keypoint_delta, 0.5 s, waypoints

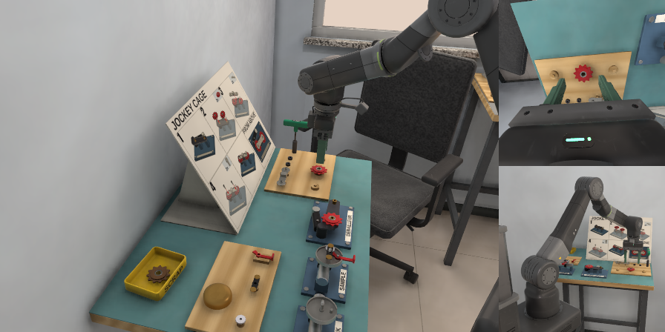R 203 560 968, 0 100 -1, -26 0 -97, 64. Base. Camera 635, 0 53 85, 100 -1 0

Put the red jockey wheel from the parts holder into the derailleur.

R495546497501500499500500500 B500500500
